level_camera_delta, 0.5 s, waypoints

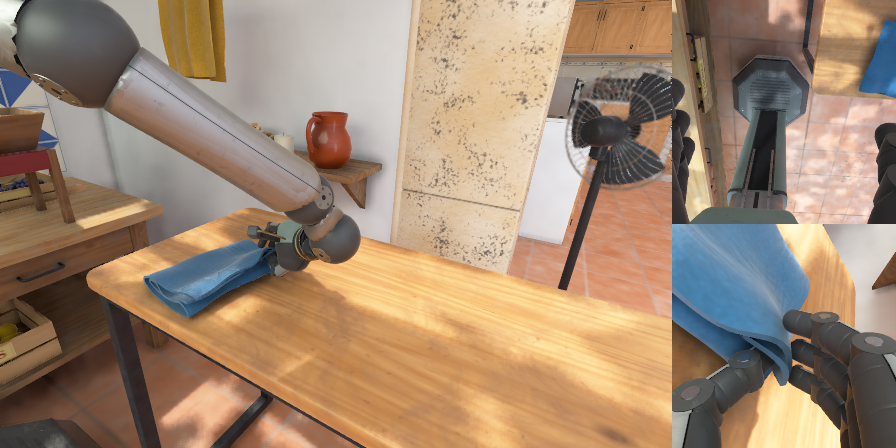R -120 336 647, -53 47 71, 8 -80 59, 6, tips 0 -13 145, 23 9 147, 0 11 147, -23 8 147. L -503 -153 847, 0 100 0, 85 0 -52, 126, tips 0 76 145, 23 -74 147, 0 -74 147, -23 -74 147. Camera 1154, 1 39 92, 100 -2 0

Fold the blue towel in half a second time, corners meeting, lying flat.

R507497499500500500524t500489499i500513500m500512499r500513500 L500500500500500500500
